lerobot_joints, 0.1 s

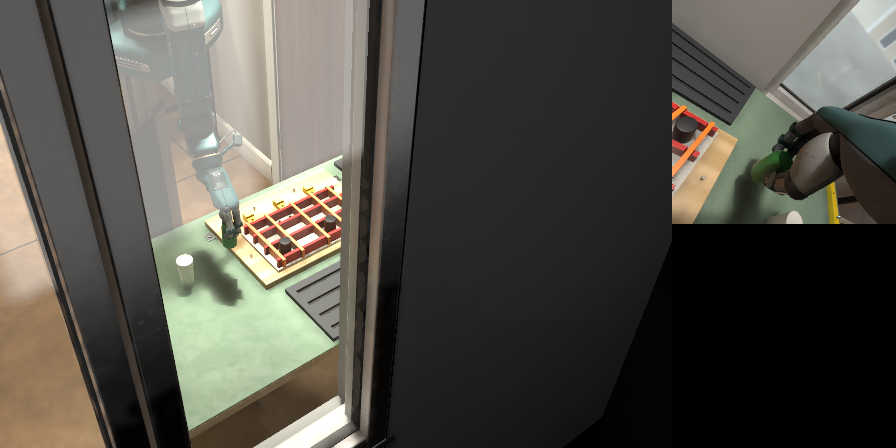R joints 43 50 128 -36 -2, 398 -293 132, 0 -2 -100, 75 -66 2, 24, tips 15 27 124, 24 66 126, 6 66 125. Torso joints 838. Base. Camera 1104 -1374 1257, -29 69 -66, 92 39 1
{"j1.pos": 42.7, "j2.pos": 50.1, "j3.pos": 128.5, "j4.pos": -36.5, "j5.pos": -1.6, "grip.pos": 25, "thumb_x.pos": 15.4, "thumb_y.pos": 27.0, "thumb_z.pos": 124.2, "index_x.pos": 24.2, "index_y.pos": 65.8, "index_z.pos": 125.6, "middle_x.pos": 5.6, "middle_y.pos": 65.8, "middle_z.pos": 124.9, "t1.pos": 837.8, "forward.pos": 0.0, "left.pos": 0.0, "turn_left.pos": 0.0}

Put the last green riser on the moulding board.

{"j1.pos": 37.3, "j2.pos": 54.3, "j3.pos": 128.6, "j4.pos": -40.8, "j5.pos": -1.4, "grip.pos": 9, "thumb_x.pos": 17.3, "thumb_y.pos": 47.6, "thumb_z.pos": 117.9, "index_x.pos": 22.8, "index_y.pos": 55.3, "index_z.pos": 122.2, "middle_x.pos": 5.6, "middle_y.pos": 57.7, "middle_z.pos": 121.7, "t1.pos": 837.7, "forward.pos": 0.0, "left.pos": 0.0, "turn_left.pos": 0.0}
